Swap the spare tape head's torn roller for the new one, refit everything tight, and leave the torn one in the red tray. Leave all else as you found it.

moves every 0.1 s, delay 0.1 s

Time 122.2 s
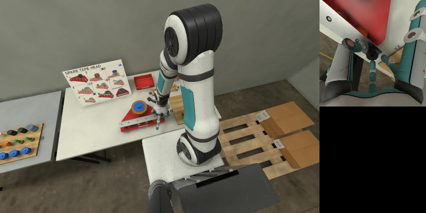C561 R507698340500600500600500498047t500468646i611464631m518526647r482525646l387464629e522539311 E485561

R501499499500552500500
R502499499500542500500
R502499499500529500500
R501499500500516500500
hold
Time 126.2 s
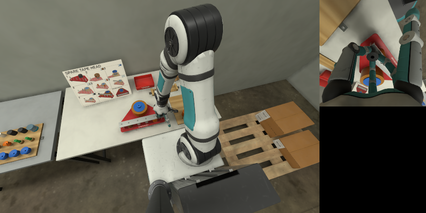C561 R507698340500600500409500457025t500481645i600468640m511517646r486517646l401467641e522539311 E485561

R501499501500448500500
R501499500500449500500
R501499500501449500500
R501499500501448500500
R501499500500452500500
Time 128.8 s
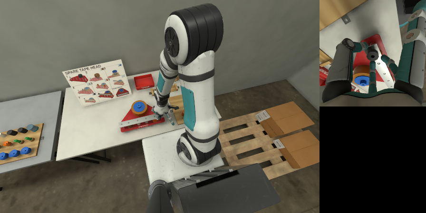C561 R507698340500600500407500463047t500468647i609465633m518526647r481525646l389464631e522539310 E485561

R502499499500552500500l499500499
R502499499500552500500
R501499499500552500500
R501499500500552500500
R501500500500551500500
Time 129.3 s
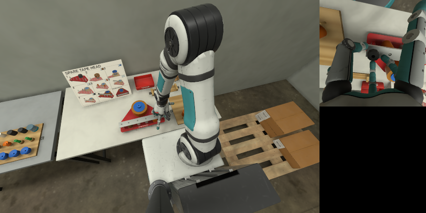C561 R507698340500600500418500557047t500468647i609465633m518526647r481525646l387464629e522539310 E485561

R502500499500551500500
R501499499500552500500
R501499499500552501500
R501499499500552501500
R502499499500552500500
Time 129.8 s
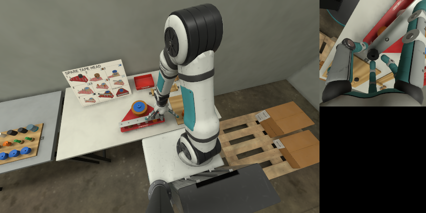C561 R506698340500600500502500600047t500468647i609465633m518526647r481525646l387464629e522539311 E485561

R502499500500552500500
R501499500500552500500
R501499499500552500500
R501500499500551500500
R501500499500551500500
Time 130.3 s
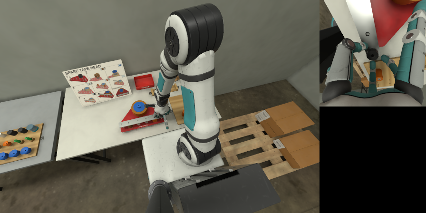C561 R506698340500600500584500554047t500468647i609465633m518526647r481525646l387464629e522539310 E485561

R501499499500552500500
R502499499501552500500
R502499499501552500500
R501499499500552500500
R501499500500542500500
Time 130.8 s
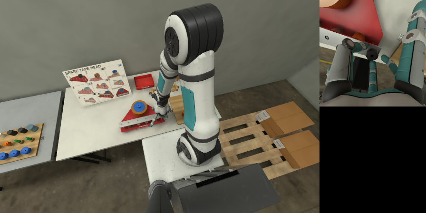C561 R507698340500600501592500460047t500468647i609465633m518526647r481525646l387464629e522539310 E485561

R501499500500529500500
R501499499500516500500
hold
hold
Rm500499500
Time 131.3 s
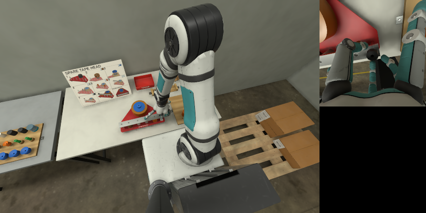C561 R506698340500600500563500422047t500468647i609465633m518526647r481525646l387464629e522539310 E485561

R502500500500499500500t500504500m498496500r502497500
R502500500500498500500t500505500m497496500r503496500
R501499499500498500500t500505500m497496500
R501499499500498500500t500505500m497496500r503496500
R501499499500498500500t500505500m497496500r503496500
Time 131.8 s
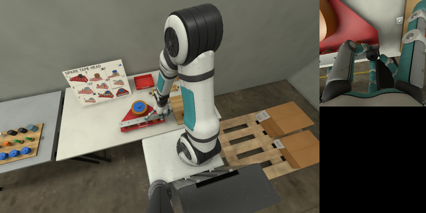C561 R506698340500600500565500424037t500473647i609465633m516522647r484522647l387464629e521539310 E485561

R502499499500497500500t500505500m497496500r503496500
R502499500500496501500t500505500m497496500r503496500
R502500499500494501500t500500499m497496500r503496500
R501500499500490500500m497495500r501500500
R501500499500480500500t500509496m496494497r505494497l501500501
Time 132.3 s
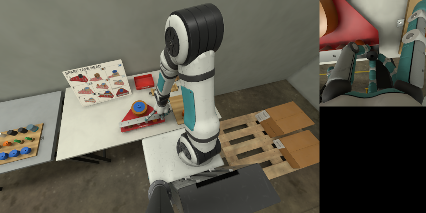C561 R507698340500600500571500430028t500476647i609465633m512517647r486518647l387464629e522539310 E485561

R501499500500470500500t500525487i501499499m489485489r512484489l505501504
R501499500500460500500t500536475i498500502m483475478r519475479l506502505
R501499499500453500500t500537472i495501504m482472476r520473476l506502505
R502499499500450500500i494502505m483471476l506502505
R502499498500449500500i494502505m484471476l506502505
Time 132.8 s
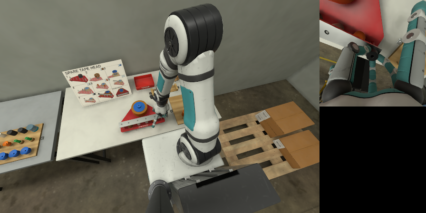C561 R506698340500600500600500491024t500480646i606465635m509517646r488516646l393465634e522539310 E485561

R502499498500448501500l506502504
R502499499500448500500i497501502l506502504
R502499499500449500500l506502504
R502499499500449500500i499501501l507502504
R502499499500449500500i497501502l507502504
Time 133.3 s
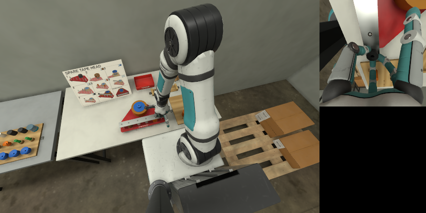C561 R506698340500600500564500577024t500480646i600467640m510516646r488516646l402468640e522539311 E485561

R502499499500448500500r518473478l507502504
R503499499500448500500i499500501l506502503
R503499499500449500500t500535473i499500500m484471476
R502499499500448500500
R502499499500447499500
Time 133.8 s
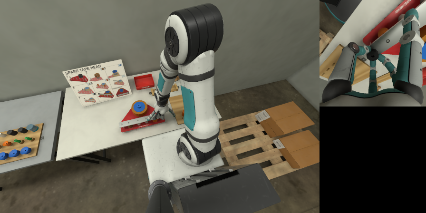C561 R507698340499600500472500596024t500480646i598468641m511516646r489517646l410471645e522539311 E485561

R503499499500446499500i497501502m483471475
R503499499500446500500i495502503r517472478
R503499499500446500500
R503499499500446500500i498501501m483470475
R502499499500446500500t500534474i499501500
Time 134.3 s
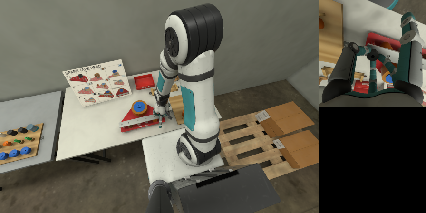C561 R507698340500600500404500527024t500480645i593470644m511517646r489517646l411471645e522539311 E485561

R502499499500446500500
R503499500500447500500i498501501r517471477
R503499500500448500500i497501501
R502499500500448500500
R502499500501448500500
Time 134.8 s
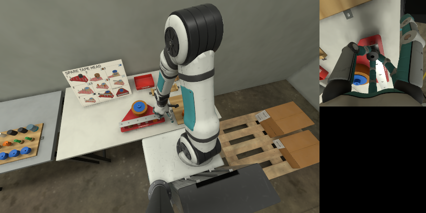C561 R507698340500600499425500434024t500480645i590471645m510517646r488517646l411471645e522539311 E485561

R502499500501448500500
R502499500500449500500
R502499500500452500500
R502499500500463500500m485469475
R502499500500476500500
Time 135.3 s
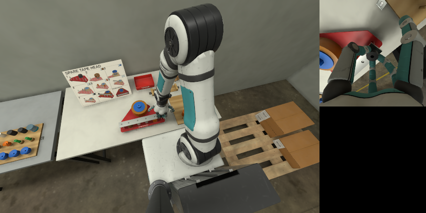C561 R507698340500600500513500401024t500480646i589472645m510516646r487516646l411471645e522539311 E485561

R502499500500488500500
hold
hold
R501499499501502500500t500526484m488478484r514479485
Rt500508496m497493496r504493496
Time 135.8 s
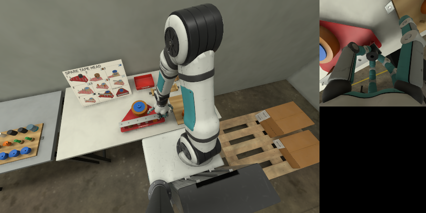C561 R507698340500600500523500403024t500480646i589472645m510516646r487516646l411471645e522539310 E485561

R502499500500502500500t500499500m500501500r499500500
R502499500500503500500r499500500
R501499500500504500500m501500500r500500499
R501499500500507500500t500500499m501500499r500500499
R501499500500518500500t500498499m502502499r498502499
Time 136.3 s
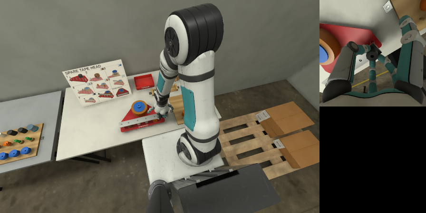C561 R507697340500600500518500402029t500477646i589472645m511519647r486519647l411471645e522539310 E485561

R501499499500530500500t500492500i509497495m506506500r495506500l491497495
R501499499500540500500t500490500i516495491m508509500r494507500l487496492
R501499499500548500500t500493501i514495492m506506501r496506501l487496492
R501499500500551500500t500498500i512496492m503503500r499503500l488496492
R502499500500552500500i510496492l491497494
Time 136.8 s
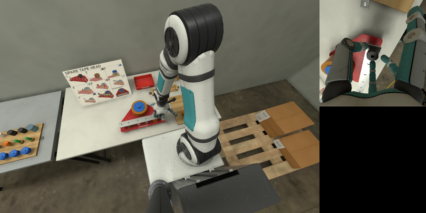C561 R506697340501600500451500413048t500468646i603467637m518526646r481525647l399467638e522539310 E485561

R502500499500552500500t500501500i508497493r501500500l493498495
R501500499500552500500l493498495
R501499499500552500500
R501499499500552500500i503499497
R501499499500552500500
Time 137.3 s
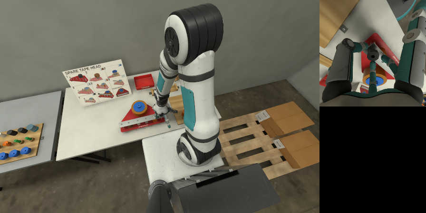C561 R506697340500600500400500492047t500469646i609464632m519526646r482526647l388464630e522539310 E485561

R501499500500552500500
R502499500500552500500
R502500499500552500500
R501500499500551500500
R501499499500551500500
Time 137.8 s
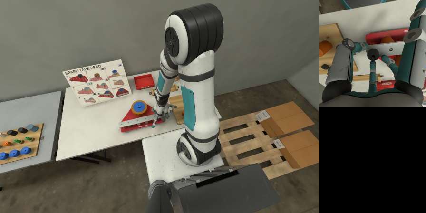C561 R507698340500600499438501579047t500469646i611464631m519526646r482526647l388464630e522539310 E485561

R501499499500552500500
R502499499500552500500
R502499500501552500500
R501499500501552500500
R501499499500552500500
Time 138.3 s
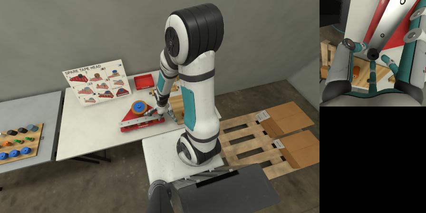C561 R507697340500600500531500595047t500469646i611464631m519526646r482526647l388464630e522539310 E485561

R501500499500552500500
R501500499500552500500
R501499499500552501500
R502499499500552500500
R502499499500551500500
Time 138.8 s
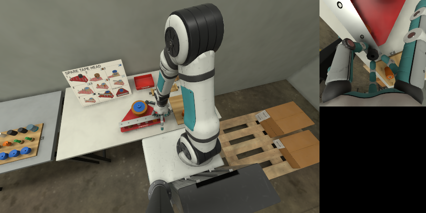C561 R507697340500600500599500517047t500469646i611464631m519526646r482526647l388464630e522539310 E485561

R501499500501551500500
R501499500501552500500
R501499499500552500500
R501499499500542500500
R501499500500529500500
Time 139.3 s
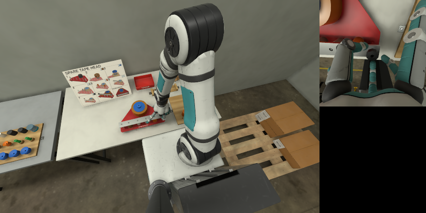C561 R506697340500600500577500436047t500469646i611464631m519526646r482526647l388464630e522539310 E485561

R501500499500516500500
R502500499
hold
hold
Ri502500498r500499500
R501499499500499500500t500503500m498497500r502496500
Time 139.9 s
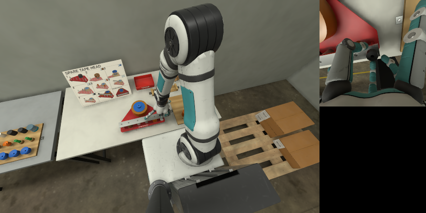C561 R507698340500600500563500422047t500469646i611464631m519526646r482526647l388464630e522539310 E485561

R501499499500498500500t500504500r503496500
Rt500504500i502499498m498497500r503496500
R501499500500498500500t500504500m498497500r503496500
R502499500500498500500t500504500m498497500r503496500
R502499499500497501500t500504500m498497500r503496500
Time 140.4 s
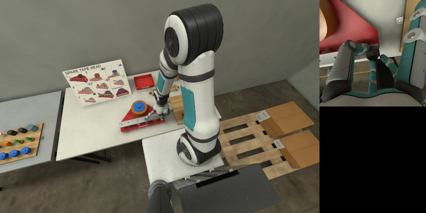C561 R506697340501600500565500424037t500474646i611464631m516523646r485521647l388464630e522539310 E485561

R501500499500496501500t500504500m498497500r503496500
R501500499500494500500t500504500m498497500r503496499
R501499499500490500500t500499500m498497500r500499499
R501499499500480500500m498496500
R502499500500470500500m497496500
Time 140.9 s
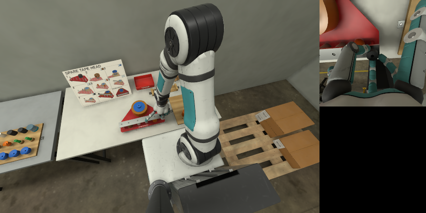C561 R506697340500600500575500434029t500477647i611464631m513518646r487518647l388464630e522539310 E485561

R502499500500460500500m499498500r501500500
R501499500500453501500t500515493i500500499m493490494r508490494l502500502
R501500499500450501500t500528483i498501502m486481485r516480486l505502505
R501500499500449500500t500536473i495502504m481473476r520473477l506502505
R501499499500448500500t500534474i494502505m483474477l507502506
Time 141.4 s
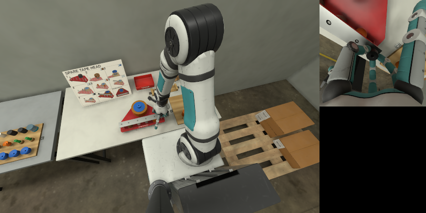C561 R506698340500600500599500510024t500479645i609465633m511516646r488516646l390464632e522539310 E485561

R502499499500448500500i494502505m483473478l506502505
R502499499500449501500t500533475i494502505l506502505
R502499499500449501500i495502504
R502499499500449500500
R501499499500448500500
